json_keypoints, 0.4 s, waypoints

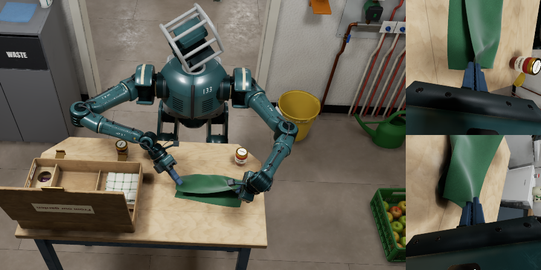R 470 -43 53, 49 60 -64, 49 41 77, 2. L 509 200 61, -40 -27 -88, -91 25 34, 2. Base. Camera 1552 27 1586, -66 1 -75, -2 100 3
{"right": {"points": [411.9, -114.7, 128.7, 464.8, -47.2, 44.2, 475.6, -38.2, 60.9]}, "left": {"points": [556.9, 232.5, 166.4, 499.0, 202.6, 65.0, 518.7, 197.2, 57.7]}, "base": [0.0, 0.0, 0.000]}

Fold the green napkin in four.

{"right": {"points": [414.1, -114.2, 127.9, 468.1, -48.5, 42.6, 478.3, -40.3, 57.8]}, "left": {"points": [562.1, 232.6, 161.1, 504.8, 203.1, 59.4, 522.9, 198.0, 52.6]}, "base": [-0.1, 0.0, -0.001]}
